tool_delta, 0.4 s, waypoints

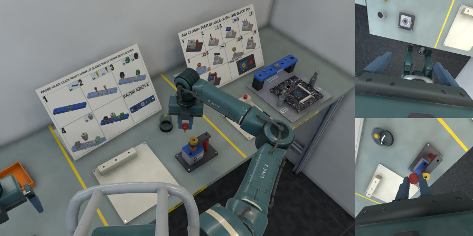R 28 842 694, -1 100 0, 100 1 -8, 24. L -359 659 271, 0 100 0, 82 0 57, 110. Base. Camera 1860, 0 76 65, 100 0 0

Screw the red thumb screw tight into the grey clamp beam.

R514571510499500442477 L500500500
